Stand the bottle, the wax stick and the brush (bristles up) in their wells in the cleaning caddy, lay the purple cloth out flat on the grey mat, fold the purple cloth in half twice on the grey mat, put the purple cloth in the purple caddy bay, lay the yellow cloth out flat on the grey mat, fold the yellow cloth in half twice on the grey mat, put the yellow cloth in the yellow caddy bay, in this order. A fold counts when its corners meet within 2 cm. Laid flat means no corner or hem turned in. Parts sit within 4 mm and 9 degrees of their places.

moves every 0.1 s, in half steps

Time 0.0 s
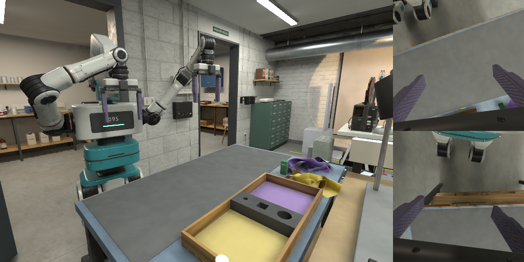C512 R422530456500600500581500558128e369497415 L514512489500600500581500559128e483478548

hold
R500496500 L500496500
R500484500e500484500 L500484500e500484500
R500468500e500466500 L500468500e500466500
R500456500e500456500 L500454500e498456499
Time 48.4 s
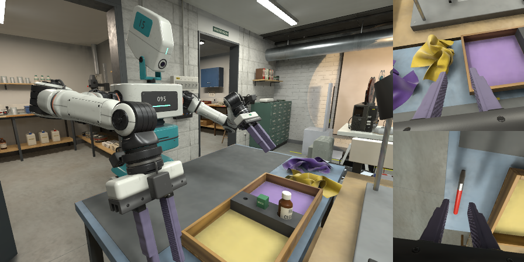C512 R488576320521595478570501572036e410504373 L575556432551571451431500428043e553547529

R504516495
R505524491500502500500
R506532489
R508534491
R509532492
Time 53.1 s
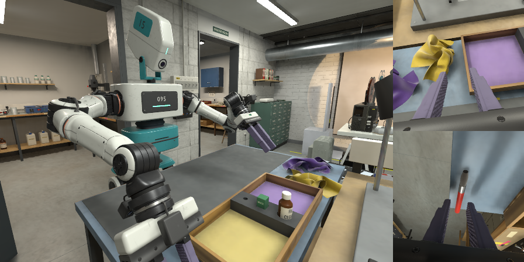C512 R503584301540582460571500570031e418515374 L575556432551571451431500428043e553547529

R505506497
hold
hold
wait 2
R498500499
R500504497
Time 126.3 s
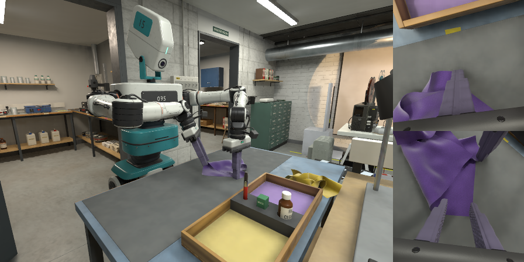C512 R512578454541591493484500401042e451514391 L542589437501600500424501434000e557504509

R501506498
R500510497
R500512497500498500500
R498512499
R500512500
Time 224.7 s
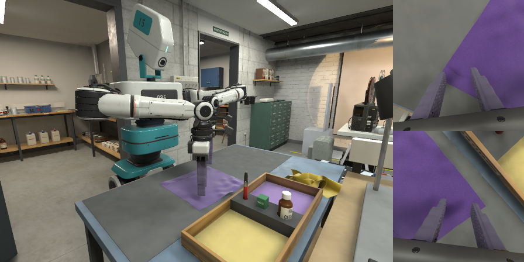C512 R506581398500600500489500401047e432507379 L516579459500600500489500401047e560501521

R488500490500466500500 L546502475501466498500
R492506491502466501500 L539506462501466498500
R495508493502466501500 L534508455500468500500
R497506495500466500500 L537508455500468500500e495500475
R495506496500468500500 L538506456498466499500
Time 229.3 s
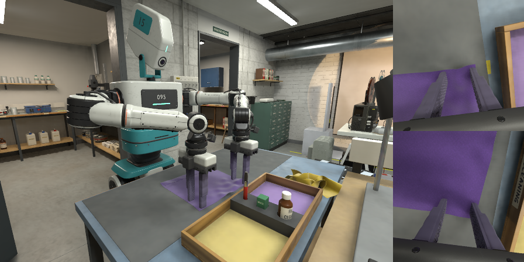C512 R501590392500600500567500426041e428511377 L545589431500600500568500427043e555509504

R500506500500500500508
R498506499500500500497
L500506500500500500497
L500508500
R500508500500500500496 L500508500502500501497
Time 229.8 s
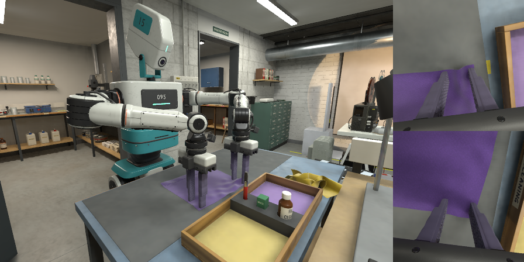C512 R501590392500600500568500426041e428511377 L544589431500600500568500427038e555509504

R500508500500500500508 L500506500
L500506500500500500497
R498506499500500500497
L502508501500500500497
hold
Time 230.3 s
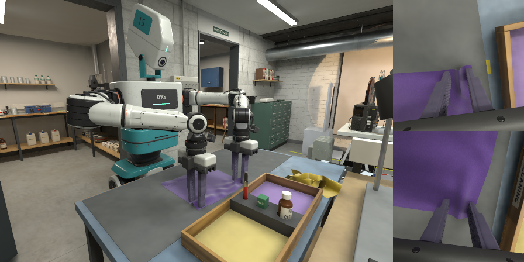C512 R501590392500600500568500426035e428511377 L544589431500600500568500427029e555509504

R500506500500500500497 L502506501502500501497
hold
R501508498500500500497 L500508500500500500497
hold
R500506500500500500497 L500508503500500500497
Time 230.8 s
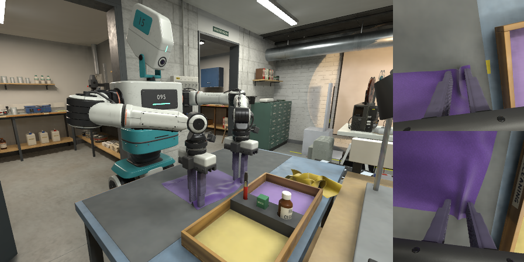C512 R501590392500600500567500426027e428511377 L544589431499600500568500427021e555509504

hold
R500506500500500500497 L502506501502500501497
hold
R498506499500500500497 L500508500500500500497
hold
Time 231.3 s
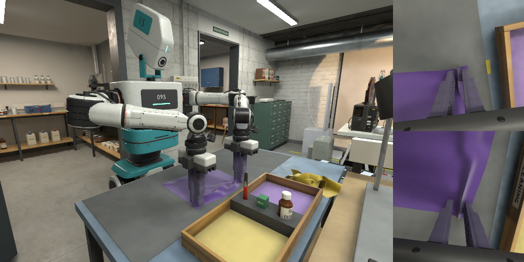C512 R501590393500600500568500426021e428511377 L545589431499600500568500427015e555509504

R501508498500500500497 L500508500500500500497
hold
R500506500502500501497 L502506501502500501497
hold
R498508499500500500497 L500508500501500498497
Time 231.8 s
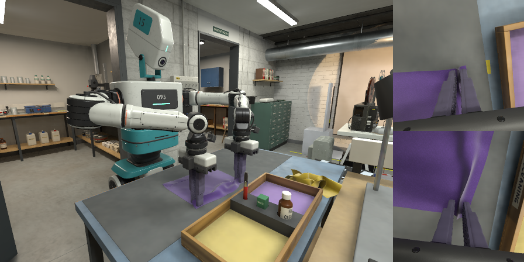C512 R501590392500600501568501426012e428511377 L545589431499600500568501427002e555509504

hold
R498506499500500500497
hold
R500508500499502502497
L499506502
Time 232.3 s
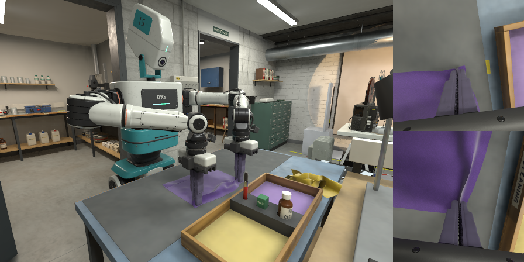C512 R501590392500600500567500426003e428511377 L545589431500600500568500427002e555509504

R500506500502500501500
R498506499502500501497
R497506500500500500500
hold
R499508502500500500508
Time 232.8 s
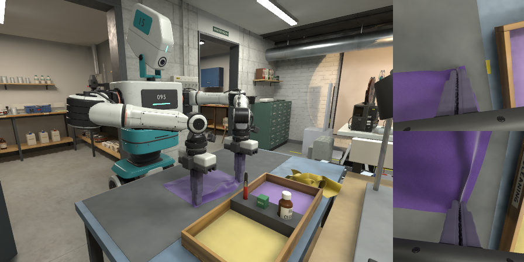C512 R501590392500600500567500426002e428511377 L545589431500600500568500427002e555509504

L502508501
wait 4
R500506500
L499506502
hold
hold
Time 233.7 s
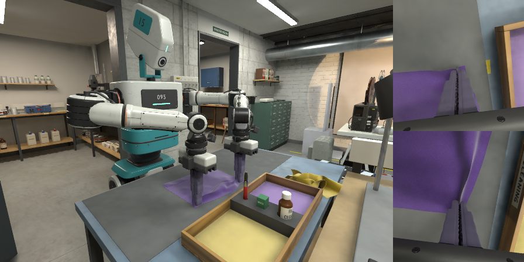C512 R501590392500600500567500426002e428511377 L545589431500600500568500427002e555509504

L502508501
hold
R500508500
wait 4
R497502500502500501504 L499502502502500501497
R496496502 L497496503
R496484505 L495484506500500500500
R494470508500498500500 L493470512500500500504
R491460514 L488458518
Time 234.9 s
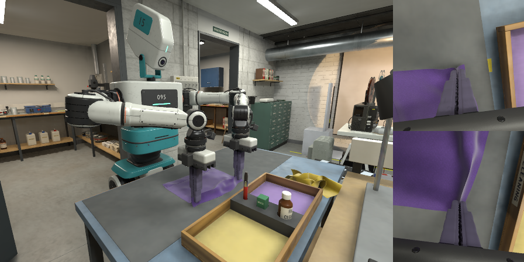C512 R500587393500600501567501426002e427510377 L544587432499600501568501426002e556507505

R490452518500498500500 L483450525500498500500
R488448521 L479448532
R485444524500498500500 L478448534500498500500
R484444526500496500500 L478446534502496501500e505468525
R481446526 L474446535
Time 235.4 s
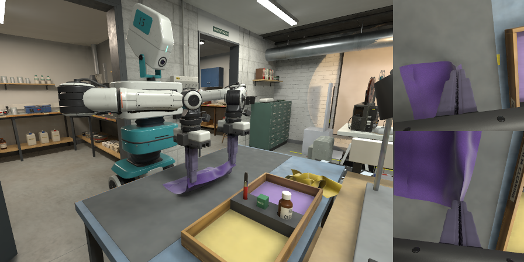C512 R496572399500600500569500428002e424503376 L538571441500600500570500428002e558499513

R476448529502498501500 L468448536502498501500
R469452534 L465452536
R465454536502498501500 L465454536500496500500
R463456537500496503500 L464456538
R463458537 L461458538502498501500e498472519
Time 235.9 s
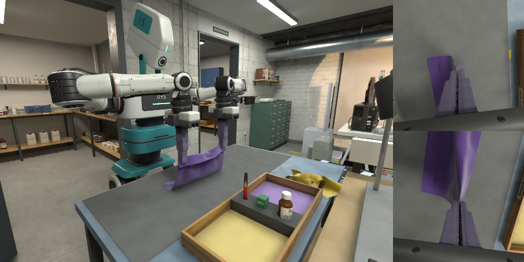C512 R489559408500600500571500429002e420496376 L530559450500600499571500430002e559493520

R463458537500498500500 L460460540
R460464537 L460464540502498501500
R458468538502498501500 L461468538
R460472540e487476503 L461472538
R460476540 L462476541
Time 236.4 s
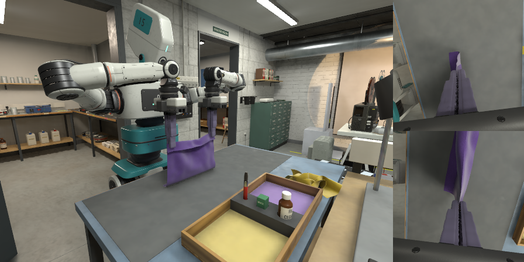C512 R477548419500600500572500431002e416491376 L517548462500600500572500431002e558487525

R459478541 L462476541
R460478540 L461478538
R465476533 L465478531e492478506
R470478527 L471480526
R479478519 L478480518
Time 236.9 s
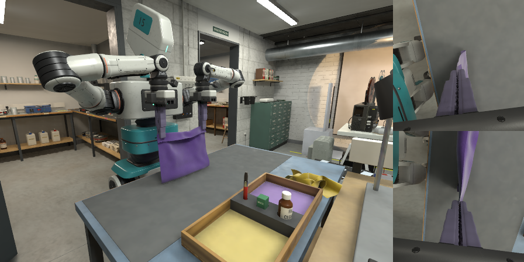C512 R466542429500600500572500431002e413486377 L508542471500600500572500431002e557482528

R486482514 L484482513
R492488509 L491488508
R496494505 L495492503
hold
hold
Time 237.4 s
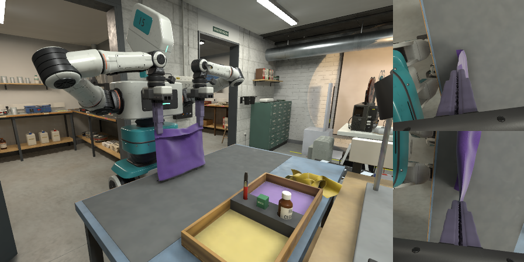C512 R464539431500600501572501431002e413484377 L505539473499600500572501431002e556480528

hold
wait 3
R504504495 L505504497
R509508492 L509508492
R518512484 L518512484
R525516476 L526518475
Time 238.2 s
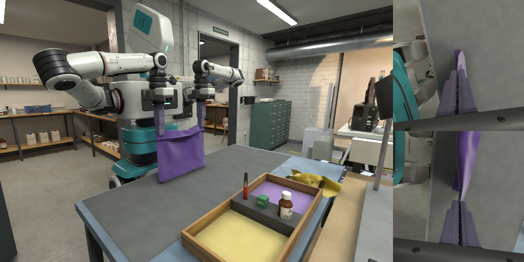C512 R466540429500600501572501431002e414486377 L507540471499600500572501431002e556481528

R531522471 L534524471
R538526466498500499500 L536526468
R538528466e507512498 L538528466
R536530465 L536530465
R533532465 L533530465e502512488
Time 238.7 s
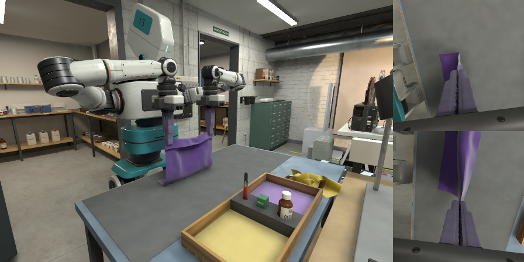C512 R476548420499600501572501431002e416490376 L517547462499600501572501431002e558487525

R532534467 L529534467
R534534468 L531534468
R534536471 L532536470
R533538472 L532536470
R531538471 L532538470
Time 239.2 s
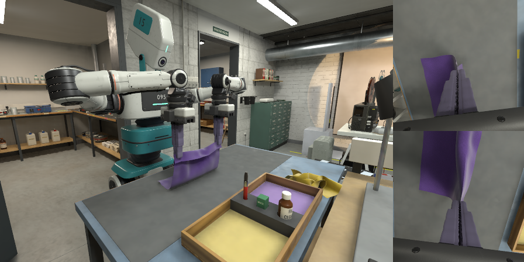C512 R485558412499600501572501431002e420496376 L526557453499600501572501431002e559492521

R530538470 L531538468
R530536470 L530538470
R528536471 L527538473
R527536473 L527538476e499512486
R526536475 L526538477
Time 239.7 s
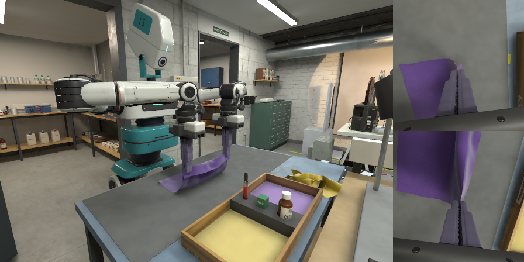C512 R492567405499600501572501431002e424502376 L533567446499600501572501431002e559498516

R526536475 L525536476
R523536475 L525536476
R522532476 L523532475
R522528479 L520530478
R521526481 L518528481
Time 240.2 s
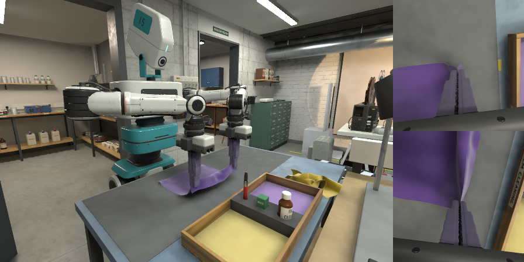C512 R499577398499600501572501431002e428506377 L540577440499600501572501431002e558503512

R515528484 L517526485
R511528486 L516526487
R509526489 L510526490
R508526494 L505526494
R504524498 L503522497
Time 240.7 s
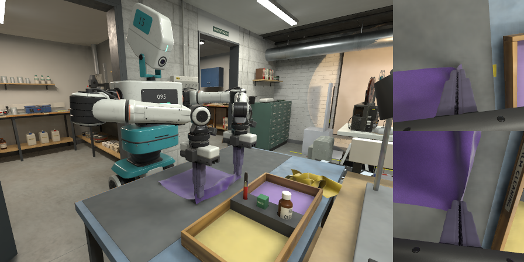C512 R503585394500600500572501431002e430510378 L544585436499600500572501431002e557507509

R503518500 L501520498
R500514500 L501512498
R499510502 L498506499
hold
L500502500
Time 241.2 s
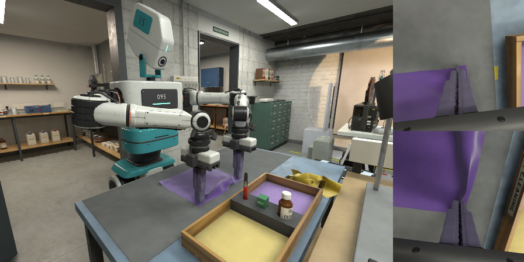C512 R503588394500600500572500431002e430512378 L544588436499600500572501431002e557508509

hold
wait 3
R500502500 L500502500
R500504500 L500504500
R500504500 L500504500
R500504500 L500504500
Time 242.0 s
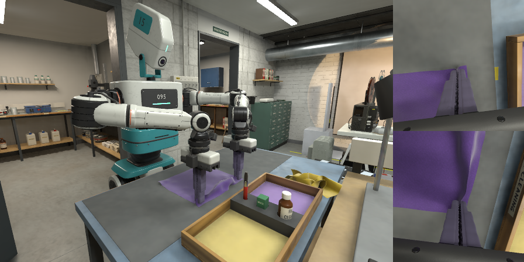C512 R503589394500600500572500431002e430512378 L544589436499600500572501431002e557509509

hold
hold
R500500500500500500540 L500500500500500500540
R504500495500500500540 L504500498500500500540
R508500491500500500540 L508500494500500500540
R510500490500500500540 L510500490500500500540
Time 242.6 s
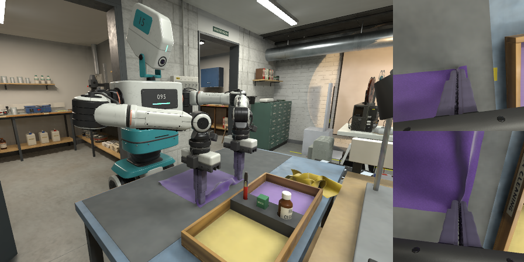C512 R504589393500600500572500431013e431512378 L545589435499600500572501431006e557509508

R510500490500500500532 L510500490500500500539
R509500489 L512500492
R509500489 L513500490
R510502490 L512502489
R510504488 L510504490
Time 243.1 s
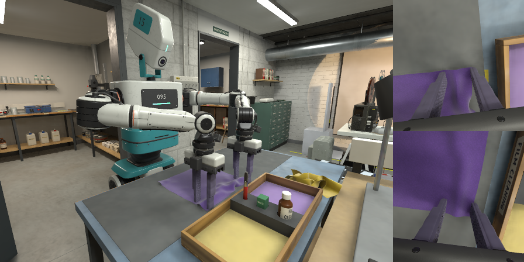C512 R506589390500600500572501431045e433512379 L548589432499600500572501431045e556510506

R506504492 L508504494
R503504497
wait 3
R501506498 L500506500
L502506501
R498506499 L503506503
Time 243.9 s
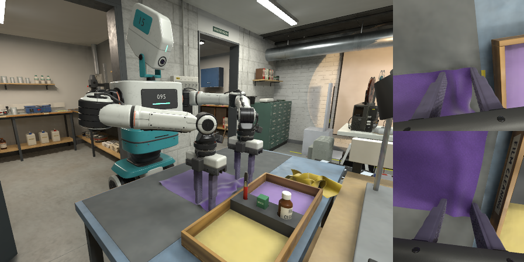C512 R507590389500600500572500431045e434513380 L549589432499600500572501431045e556510505

R498506496 L506506505
R497506495 L508506506
R495506493 L508506506
R495506493 L508506506
hold
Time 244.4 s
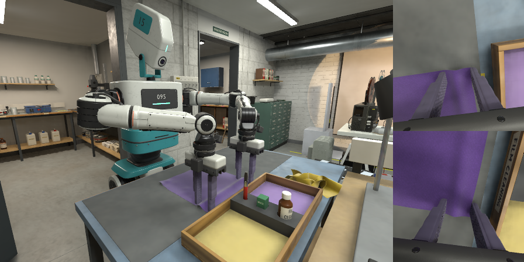C512 R507590388500600500572500431045e433513379 L551589432499600500572501431045e556510507

R497506497 L503508505
hold
hold
R498504496 L503504503
R500500497 L502500501
R498492499 L499490502
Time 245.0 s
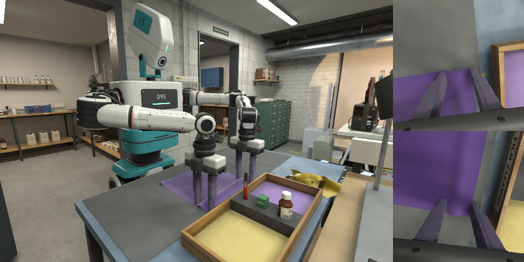C512 R507590388500600501572500431045e433513379 L551589433499600500572501431045e556510507

R497482503 L495480503
R492472509 L489472507
R487466516 L484468513
R479468519 L479468519
R475472524 L474470525
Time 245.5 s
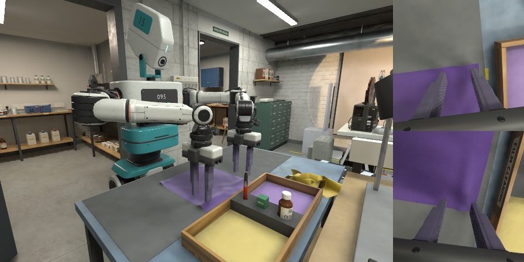C512 R504582391500600500572500431045e430509378 L547582436499600500572500431045e557507510

R472478529 L467478528
R466484532 L464486528
R467492535 L463492529
R467498535 L464498532e505492517
R468502533 L464504532
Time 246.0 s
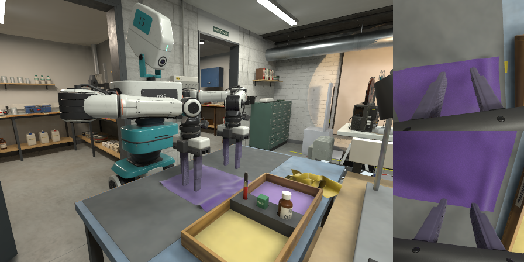C512 R495579400500600500572500431045e424507376 L538578444500600500572500431045e559504516

R469506532 L466506529
R473512527 L471512526
R479516519 L478518521
R486518514 L486520514
R490518510 L494516508
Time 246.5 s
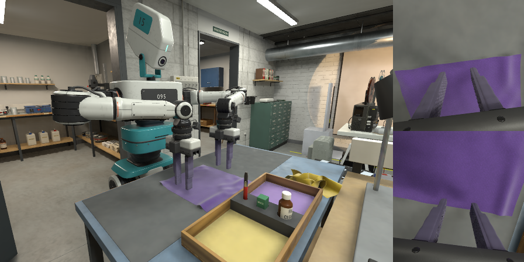C512 R489582406500600500572500431045e421509375 L531582450499600500572500431045e560506519

R493514505 L496512505
R497508500 L496508502
hold
R500502500
hold
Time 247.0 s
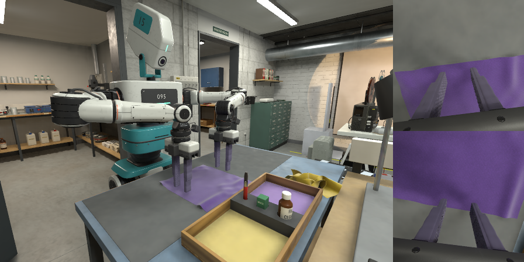C512 R488584407500600500572500431045e420510375 L530584451499600500572501431045e560507519

R500500500
L500502500
R500502500 L501506498
R500508500 L501508498
R499510502 L503510497
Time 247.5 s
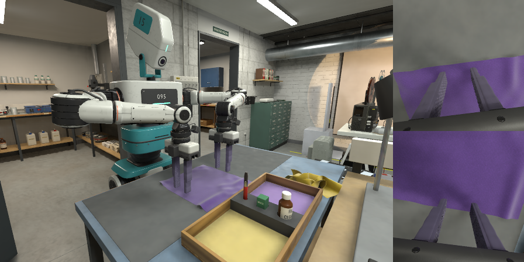C512 R488585407500600500572500431045e420510375 L530585450499600500572501431045e560507519

R500510503 L503510497
R500512503 L501510498
R499512502 L500512497
R499510502 L500512497
R502510501 L501510498
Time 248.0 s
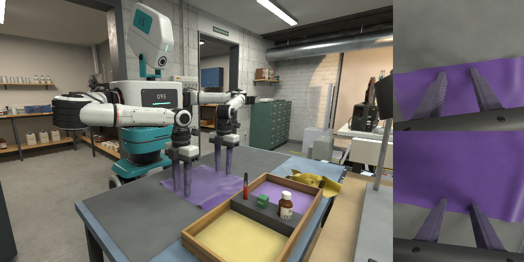C512 R487588407500600500572500431045e420512375 L530588450499600500572501431045e560509518

R502510501 L501510498
R500510500 L501510498
R500510500 L501510498
R500508500 L501506498
R500500500 L500500500
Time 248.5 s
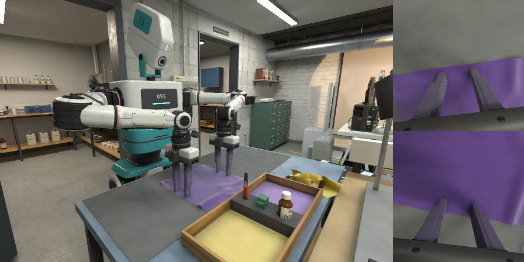C512 R488590408500600500572500431045e421513375 L531589449499600500572500431045e560510517

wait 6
R500502500 L500502500
R500504500 L500504500
R500506500 L500506500
hold
hold
R500506500500500500497 L500506500501500498497
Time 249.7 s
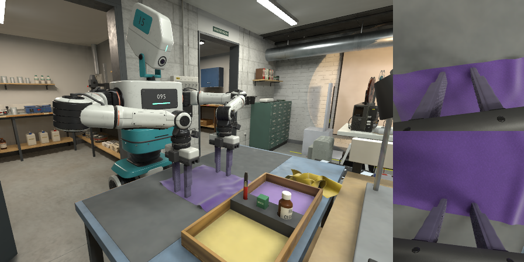C512 R488590408500600500572500431045e421513375 L531589449499600500572500431045e560510517

hold
hold
R500506500500500500508 L500504500499500502508
R500506500500500500497 L500504500500500500508
L500506500500500500508
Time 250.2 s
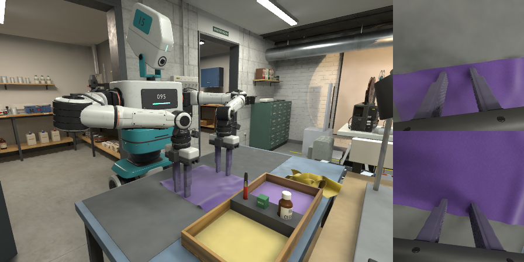C512 R488590408500600500572500431042e421513375 L531589449500600500572500431042e560510517

L500506500500500500508
R500504500500500500508 L500506500500498500508
R500506500500500500497
L500504500500500500497
hold
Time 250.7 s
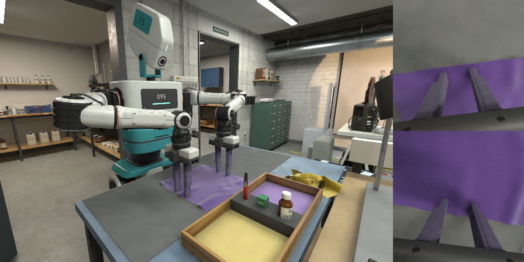C512 R488590408500600500572500431041e421513375 L531589449500600500572500431041e560510517

L500506500
R500506500500502500497 L500506500500500500508
hold
R500504500500500500497 L500506500500500500497
R500506500
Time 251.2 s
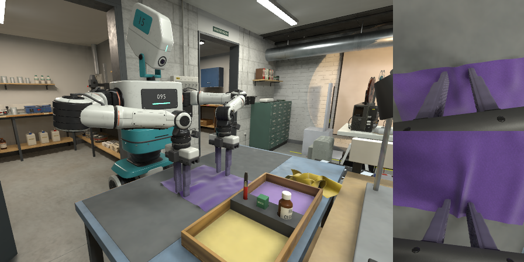C512 R488590408500600500572500430031e421513375 L531589449500600500572500431038e560510517

R500506500500500500497
L500504500
R500506500500500500497 L500506500
L500506500500500500497
R500506500500500500497
